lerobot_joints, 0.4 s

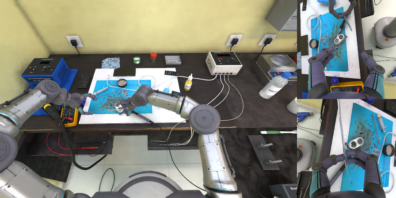R joints 109 3 72 72 -60 -46 42, 402 108 102, 19 55 -81, 91 21 35, 0, tips 0 -8 83, 8 3 85, -8 3 84. L joints 156 35 4 89 2 -57 -30, 379 229 165, 23 -54 -81, -92 15 -36, 49, tips 0 33 97, 8 -27 97, -8 -28 97. Torso joints 174. Camera 54 -1 644, 59 -1 -80, -2 -100 0
{"right_j1.pos": 109.0, "right_j2.pos": 3.2, "right_j3.pos": 71.9, "right_j4.pos": 71.7, "right_j5.pos": -60.0, "right_j6.pos": -45.6, "right_j7.pos": 41.8, "right_grip.pos": 0, "right_thumb_x.pos": 0.0, "right_thumb_y.pos": -7.7, "right_thumb_z.pos": 83.4, "right_index_x.pos": 7.6, "right_index_y.pos": 3.3, "right_index_z.pos": 84.9, "right_middle_x.pos": -7.6, "right_middle_y.pos": 3.4, "right_middle_z.pos": 84.3, "left_j1.pos": 155.7, "left_j2.pos": 34.8, "left_j3.pos": 4.4, "left_j4.pos": 89.5, "left_j5.pos": 2.3, "left_j6.pos": -57.3, "left_j7.pos": -29.7, "left_grip.pos": 59, "left_thumb_x.pos": 0.0, "left_thumb_y.pos": 33.0, "left_thumb_z.pos": 96.6, "left_index_x.pos": 7.6, "left_index_y.pos": -26.9, "left_index_z.pos": 96.8, "left_middle_x.pos": -7.6, "left_middle_y.pos": -28.2, "left_middle_z.pos": 97.0, "t1.pos": 174.1}

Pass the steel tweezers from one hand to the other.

{"right_j1.pos": 97.7, "right_j2.pos": 15.0, "right_j3.pos": 83.4, "right_j4.pos": 78.9, "right_j5.pos": -59.5, "right_j6.pos": -31.6, "right_j7.pos": 17.9, "right_grip.pos": 0, "right_thumb_x.pos": 0.0, "right_thumb_y.pos": 0.3, "right_thumb_z.pos": 79.5, "right_index_x.pos": 7.6, "right_index_y.pos": -5.7, "right_index_z.pos": 78.0, "right_middle_x.pos": -7.6, "right_middle_y.pos": -1.7, "right_middle_z.pos": 81.3, "left_j1.pos": 146.1, "left_j2.pos": 49.9, "left_j3.pos": 18.5, "left_j4.pos": 85.9, "left_j5.pos": 8.6, "left_j6.pos": -60.6, "left_j7.pos": -48.5, "left_grip.pos": 34, "left_thumb_x.pos": 0.0, "left_thumb_y.pos": 21.5, "left_thumb_z.pos": 96.6, "left_index_x.pos": 7.6, "left_index_y.pos": -16.0, "left_index_z.pos": 96.9, "left_middle_x.pos": -7.6, "left_middle_y.pos": -16.7, "left_middle_z.pos": 97.0, "t1.pos": 174.1}
